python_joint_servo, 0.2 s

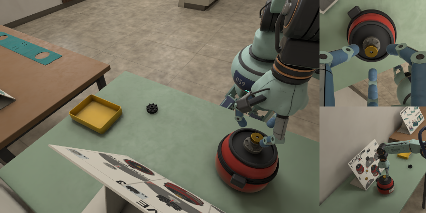R joints -33 28 73 -5 72 162, 474 299 185, 0 0 -100, -62 -79 0, 55, tips 0 -35 146, 31 18 147, -31 18 147. Torso joints 235. Camera 804 402 537, -37 -60 -71, -83 56 -4
arm.servo_j([-0.569, 0.481, 1.270, -0.094, 1.251, 2.826])
arm.gripper.move(0.055)
arm.move_thumb(0.000, -0.035, 0.146)
arm.move_index(0.031, 0.018, 0.147)
arm.move_middle(-0.031, 0.018, 0.147)
torso.move(0.235)

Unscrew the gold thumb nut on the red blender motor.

arm.servo_j([-0.569, 0.481, 1.270, -0.094, 1.250, 2.829])
arm.move_index(0.030, 0.018, 0.147)
arm.move_middle(-0.030, 0.018, 0.147)
